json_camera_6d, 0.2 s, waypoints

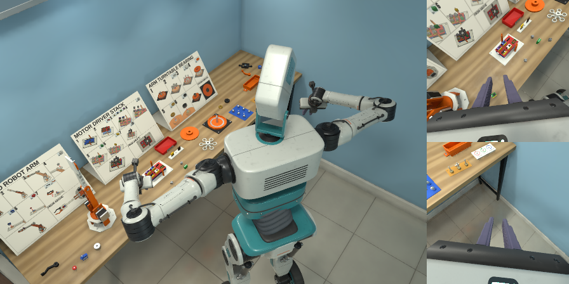R 509 -161 1896, 5 23 97, 100 0 -5, 25. L -326 209 1589, -5 24 97, 99 -14 9, 32. Base. Camera 1403, -4 -69 -72
{"right": {"position": [0.509, -0.161, 1.896], "rotation": [0.010, -0.973, 0.232, 0.999, -0.002, -0.054], "gripper": 0.025}, "left": {"position": [-0.326, 0.209, 1.589], "rotation": [-0.157, -0.961, 0.229, 0.986, -0.140, 0.087], "gripper": 0.032}, "base": [0.000, 0.000, 0.000]}

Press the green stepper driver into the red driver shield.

{"right": {"position": [0.509, -0.161, 1.896], "rotation": [0.010, -0.973, 0.232, 0.999, -0.002, -0.054], "gripper": 0.025}, "left": {"position": [-0.325, 0.249, 1.559], "rotation": [-0.391, -0.901, 0.187, 0.903, -0.336, 0.267], "gripper": 0.032}, "base": [0.000, 0.000, 0.000]}
